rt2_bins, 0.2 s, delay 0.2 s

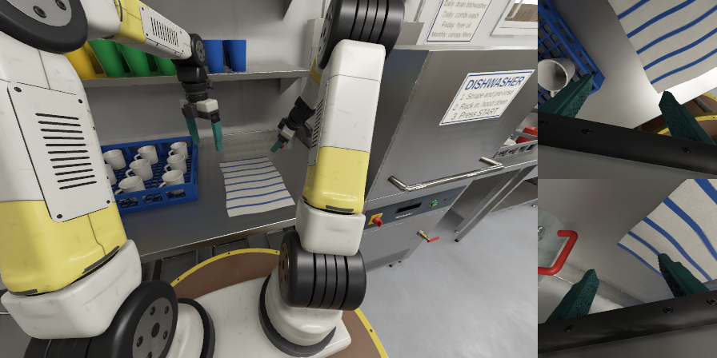R 702 -296 132, 56 23 -79, -72 60 -34, 83. L 566 7 235, -1 0 -100, -70 -71 0, 93. Camera -52 -27 516, 77 -23 -60, -29 -96 0

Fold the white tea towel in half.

0 112 136 118 109 155 156 52 140 119 97 129 130 87 46
